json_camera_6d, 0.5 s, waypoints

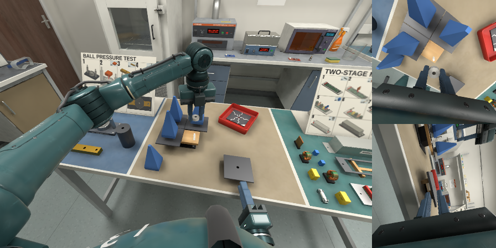R 186 208 488, 0 -65 76, 0 -76 -65, 16. L 34 -26 539, 0 74 68, 99 -11 12, 26. Base. Camera 515, 0 -74 -67
{"right": {"position": [0.186, 0.208, 0.488], "rotation": [-1.000, 0.000, 0.000, 0.000, -0.761, -0.649], "gripper": 0.016}, "left": {"position": [0.034, -0.026, 0.539], "rotation": [-0.165, -0.668, 0.726, 0.986, -0.114, 0.119], "gripper": 0.026}, "base": [0.000, 0.000, 0.000]}

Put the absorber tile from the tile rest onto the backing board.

{"right": {"position": [0.190, 0.186, 0.517], "rotation": [-1.000, -0.006, -0.006, 0.009, -0.761, -0.649], "gripper": 0.016}, "left": {"position": [0.034, -0.026, 0.539], "rotation": [-0.165, -0.668, 0.725, 0.986, -0.114, 0.119], "gripper": 0.022}, "base": [0.000, 0.000, 0.000]}
